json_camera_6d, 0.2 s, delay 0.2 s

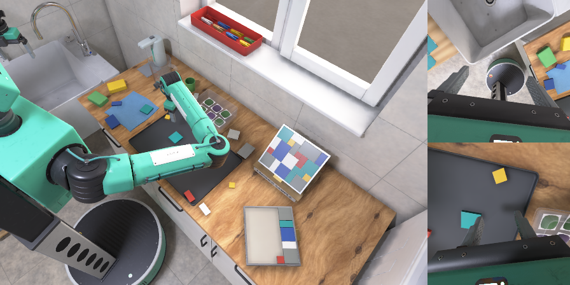R -175 -133 1281, 0 57 82, 40 -76 52, 59. L -854 -379 1179, 0 56 83, 100 -7 5, 110. Base. Camera 1065, 0 -56 -83
{"right": {"position": [-0.175, -0.133, 1.281], "rotation": [-0.918, -0.325, 0.228, 0.397, -0.757, 0.519], "gripper": 0.059}, "left": {"position": [-0.854, -0.379, 1.179], "rotation": [-0.086, -0.823, 0.562, 0.996, -0.072, 0.048], "gripper": 0.110}, "base": [0.000, 0.000, 0.000]}

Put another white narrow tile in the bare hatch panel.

{"right": {"position": [-0.164, -0.203, 1.353], "rotation": [-0.963, -0.221, 0.154, 0.269, -0.797, 0.540], "gripper": 0.059}, "left": {"position": [-0.854, -0.380, 1.180], "rotation": [-0.087, -0.822, 0.562, 0.996, -0.072, 0.047], "gripper": 0.110}, "base": [0.000, 0.000, 0.000]}
